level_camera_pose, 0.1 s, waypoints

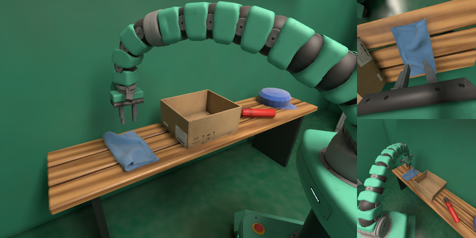R -189 384 687, -6 100 3, -85 -3 -52, 35. Camera 542, 1 48 88, 100 -1 0
R453596422494600503415497448035

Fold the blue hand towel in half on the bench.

R451597424491600505420496440035
